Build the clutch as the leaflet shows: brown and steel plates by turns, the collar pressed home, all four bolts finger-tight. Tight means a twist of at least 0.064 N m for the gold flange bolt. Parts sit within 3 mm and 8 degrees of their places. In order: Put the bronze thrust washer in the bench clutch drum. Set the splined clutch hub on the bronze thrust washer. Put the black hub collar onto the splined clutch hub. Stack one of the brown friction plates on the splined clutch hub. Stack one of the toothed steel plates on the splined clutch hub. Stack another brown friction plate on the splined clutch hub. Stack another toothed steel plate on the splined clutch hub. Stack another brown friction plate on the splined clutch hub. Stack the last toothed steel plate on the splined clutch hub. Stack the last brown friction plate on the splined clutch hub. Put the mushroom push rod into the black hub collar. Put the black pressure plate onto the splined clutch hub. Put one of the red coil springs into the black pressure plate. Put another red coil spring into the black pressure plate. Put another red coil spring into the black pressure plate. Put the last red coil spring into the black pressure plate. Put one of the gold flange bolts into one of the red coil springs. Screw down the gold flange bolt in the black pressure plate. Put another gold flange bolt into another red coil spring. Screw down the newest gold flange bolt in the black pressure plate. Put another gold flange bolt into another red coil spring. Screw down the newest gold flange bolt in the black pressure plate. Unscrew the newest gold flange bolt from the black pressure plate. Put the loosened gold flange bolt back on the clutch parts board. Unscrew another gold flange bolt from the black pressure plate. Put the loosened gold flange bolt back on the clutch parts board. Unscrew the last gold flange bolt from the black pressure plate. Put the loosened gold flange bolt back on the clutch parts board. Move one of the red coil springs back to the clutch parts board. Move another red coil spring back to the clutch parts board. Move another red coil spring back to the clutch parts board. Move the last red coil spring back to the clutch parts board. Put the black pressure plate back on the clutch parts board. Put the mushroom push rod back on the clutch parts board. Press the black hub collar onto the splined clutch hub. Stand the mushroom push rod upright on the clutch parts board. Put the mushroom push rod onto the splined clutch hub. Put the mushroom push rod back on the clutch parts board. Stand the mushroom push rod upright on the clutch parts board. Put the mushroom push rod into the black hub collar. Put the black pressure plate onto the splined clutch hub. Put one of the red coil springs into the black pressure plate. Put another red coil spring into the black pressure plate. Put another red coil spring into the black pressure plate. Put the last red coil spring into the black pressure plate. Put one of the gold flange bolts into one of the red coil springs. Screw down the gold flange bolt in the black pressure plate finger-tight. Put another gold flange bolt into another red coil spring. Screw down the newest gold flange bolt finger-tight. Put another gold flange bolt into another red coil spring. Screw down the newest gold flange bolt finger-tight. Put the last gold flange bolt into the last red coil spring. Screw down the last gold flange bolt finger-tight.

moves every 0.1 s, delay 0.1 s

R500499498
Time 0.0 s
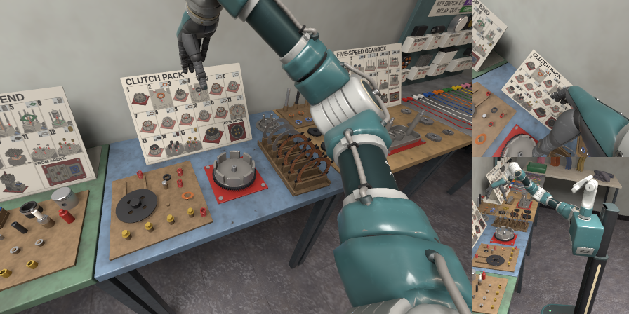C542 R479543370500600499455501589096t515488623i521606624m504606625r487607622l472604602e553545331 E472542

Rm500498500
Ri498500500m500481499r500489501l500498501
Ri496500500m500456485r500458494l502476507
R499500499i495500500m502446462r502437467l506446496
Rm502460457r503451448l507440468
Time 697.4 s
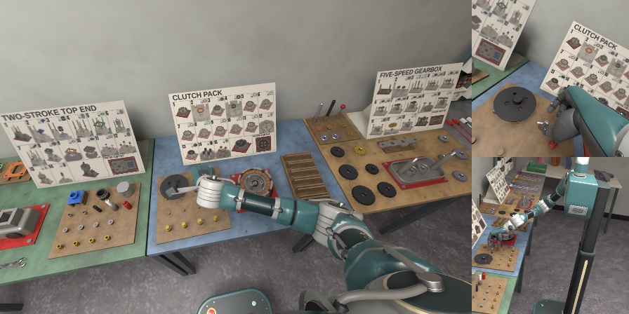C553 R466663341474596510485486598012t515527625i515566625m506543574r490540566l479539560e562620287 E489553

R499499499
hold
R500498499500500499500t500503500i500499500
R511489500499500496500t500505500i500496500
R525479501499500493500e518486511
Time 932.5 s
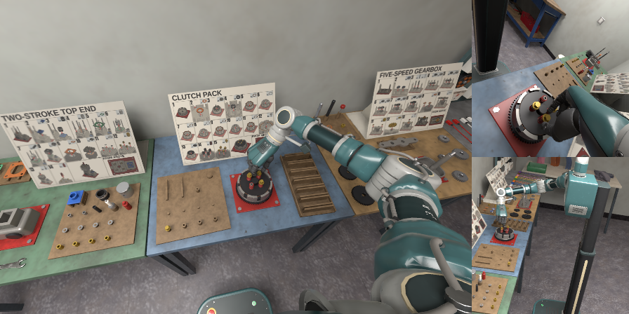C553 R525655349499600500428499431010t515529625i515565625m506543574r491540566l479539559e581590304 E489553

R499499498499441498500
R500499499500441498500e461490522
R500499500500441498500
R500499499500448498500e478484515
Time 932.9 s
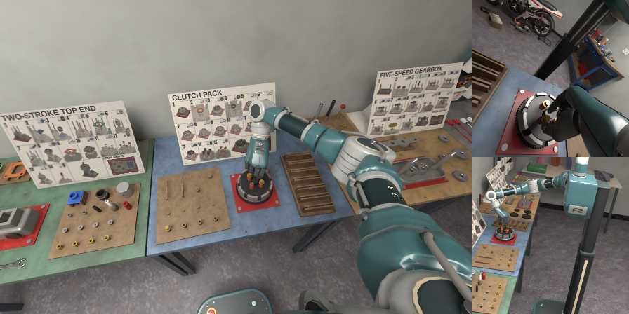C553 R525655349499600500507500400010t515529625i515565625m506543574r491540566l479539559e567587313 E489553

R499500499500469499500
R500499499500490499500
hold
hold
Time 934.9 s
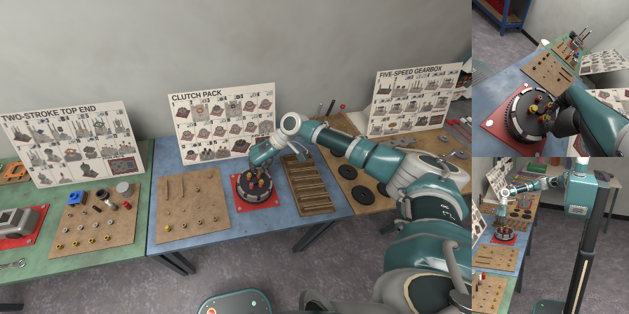C553 R525656349501600500400501495000t515536625i516558625m506544567r490540559l479539554e599585293 E489553

R498500500500541500500
R498500499500539500500m500500497e513501484
R498500499501537501500i502488496m500501498r499501499l500501499e508514481
R498500499501538501500e502527478
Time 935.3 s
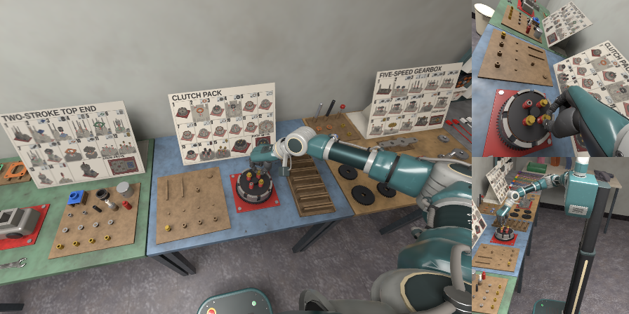C553 R525656349501600499415501552000t515536625i516558625m507544564r491541557l479540552e604585286 E489553

R498500499501542500500e493541475
R499500499501546500500t503513496m500500499r500501499l500501499e485544478
R499500500501551500500
R499500501500555500500
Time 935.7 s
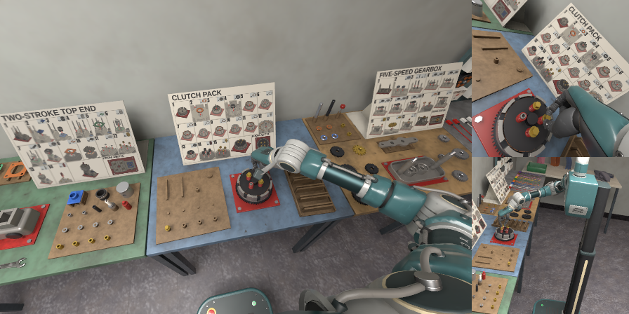C553 R524656349500600499453500588000t514536625i516558626m507545563r490542557l478541551e601598279 E489553

R499500500500556500500
R500500500500556499500
R500499499500557499500e445531510
R499499499500554499500
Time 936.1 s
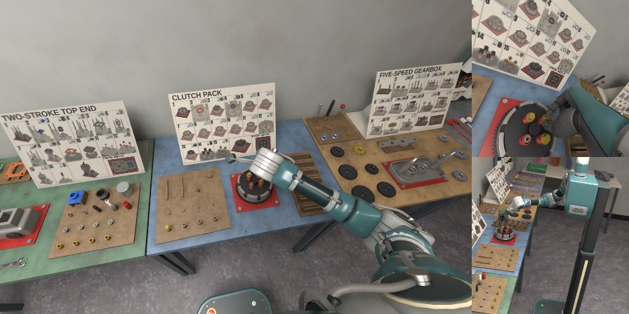C553 R525656350499600500532501595001t515536625i516558626m507545563r490542556l478542551e585615278 E489553

R499499499500535499500
R499499498499514498500
hold
hold
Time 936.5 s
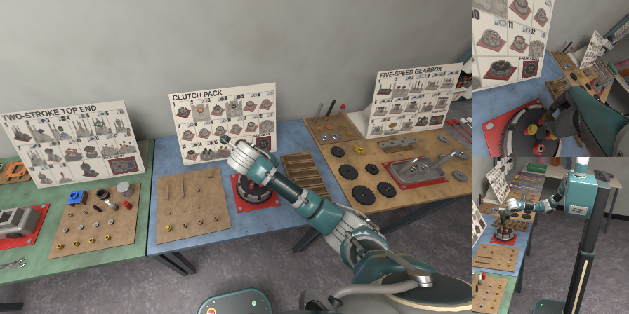C553 R525656349500600500575500566000t514536625i516558626m507545563r490542556l478542551e570621281 E489553

R500499499500497500500t503511497i502490497r500501500
R500499499500491500500t501504499i501496499
R500499499499474500500t500499500i500501500r500499500
R500499499499457500500r500499500e546479493
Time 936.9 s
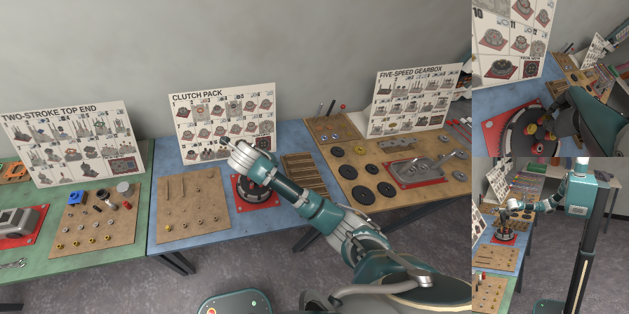C553 R525656349500600500568500574002t515535625i516558626m507545563r490543556l478542551e575620280 E489553

R500499499500448500500t499499500i499502500
R500499498500446500500t499499500i499502500
R499499498500446500500t499495499i499505499m500500501r500500501l500500501
R499499498500446500500i500505500m500499505r500500503l500498504
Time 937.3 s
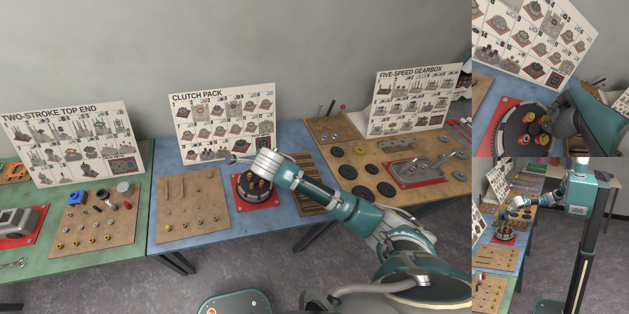C553 R525655349501600499498501600006t515532625i515560626m507545563r490542556l478542551e595607277 E489553

R499500498499448500500t500497499i499503500m500499504r500499503l501497504e530459508
R498500498499451501500i500501500m500499507r500499507l500499504e522454518
R499499499500456501500t501501500m500500505r500499505l500500503e514455522
R501498500500462501500r500500504l500500503
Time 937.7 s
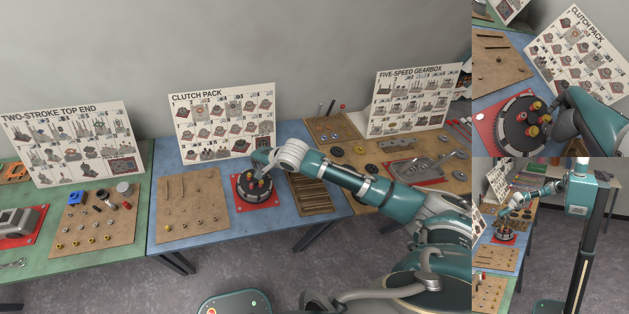C553 R524656349502600499437502577010t514529624i515565626m507543568r490541560l478539555e603593281 E489553

R501499500499464501500m500500502r500500502
R500500499499462501500m499500502r500500502l501500502
R499499499500460501500m499500502
R499499498500458501500m500500502r500500501
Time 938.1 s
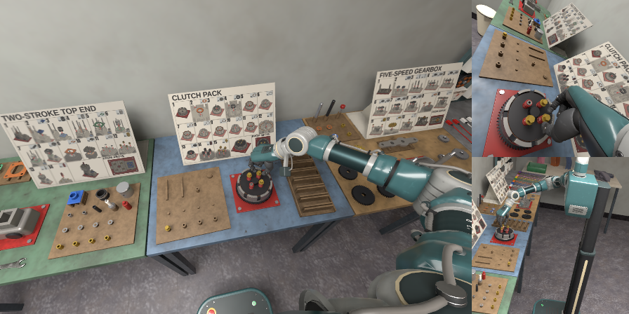C553 R525655349501600500403501525009t515530624i515565625m506543572r490540565l479540558e601587289 E489553

R499499498500453500500l500499501
R499499499500448499500e465505530
R498499499499446499500
R499499499499446499500
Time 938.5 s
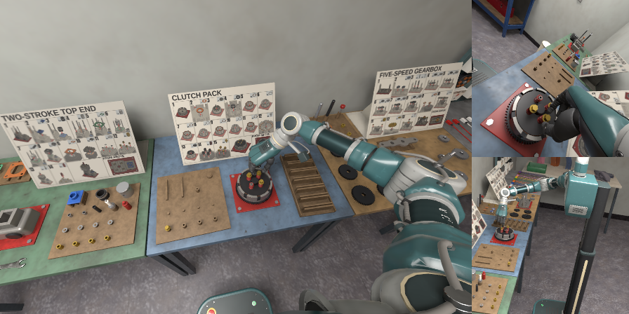C553 R525655349500600500411500455009t515530624i515565625m507543574r490540566l478539559e588589301 E489553

R500499498499446499500e458492530
R500499498500446499500
R500499499500446499500
R500501499500446498500e465492517
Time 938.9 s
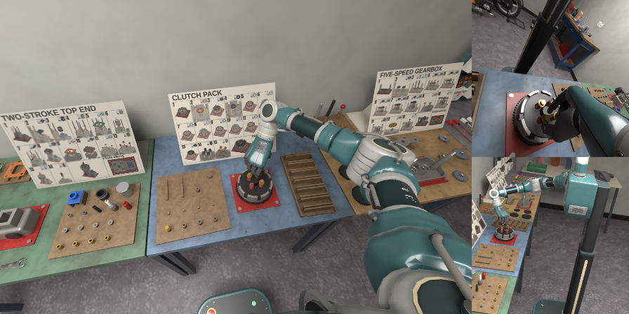C553 R525655349499600500470499405009t515530624i515565625m507543574r490540566l478539560e572586311 E489553

R501501499500446498500
R501500499500451498500e479484513
R500499499500470498500
R500499500501489499500
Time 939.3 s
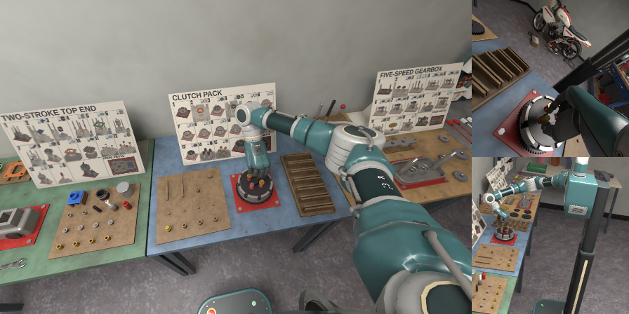C553 R525656348499600499536499407009t515530624i515565625m507543574r490540566l478539560e565582316 E489553

hold
hold
hold
hold
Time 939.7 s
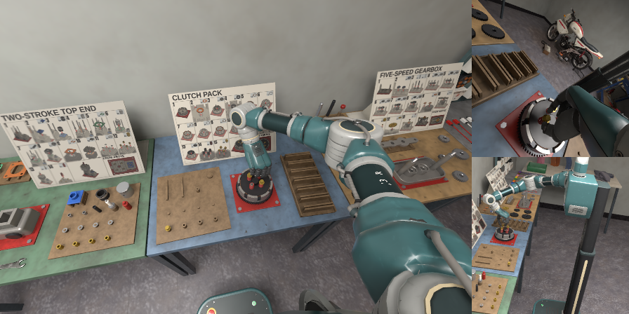C553 R525656349500600500545500411009t515530624i515565625m507543574r490540566l478539560e564581316 E489553

R499499498500501500500t500504500i500496500
R499499498500503500500
R500499498500505499500t500504500i500495500
R500500499500508499500t500504500i501495500
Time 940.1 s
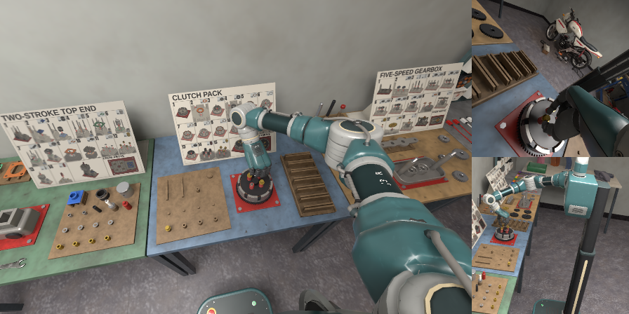C553 R525656349500600499543500410005t515532624i515562625m507543574r490540566l478539560e564581316 E489553

R499500499501517500500t500499500i501495500
R499500498501529500500t500499500i501495500
R499500498501542501500t500504499i500497499e517504494
R499500499500551501500t501509498i501493497m500500498r500500498l501501498
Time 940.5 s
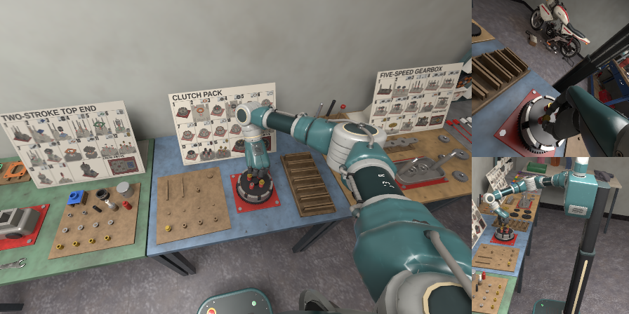C553 R525656349501600500518500402003t515532625i516558626m507543574r490540566l478539560e566583315 E489553

R499499500500555501500t502514496i502490496m500500497r500500497
R498500499501556500500m500500497l501500497
R498500499501557500500i501489496m500500497r500500497l500500497e543501475
R499500499501557501500m500500497r500500497
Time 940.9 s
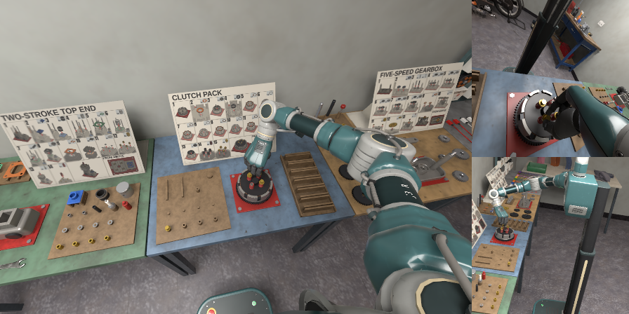C553 R525656349501600500443500418000t515535624i517557625m507543571r490540563l479539557e579585308 E489553

R499500499501556501500m500500497r500500497l500500498
R499499499501555501500m500500497r500500497l501501498
R499499499501549501500e530491476
R499500499501541500500m500500497r500501497l500501498
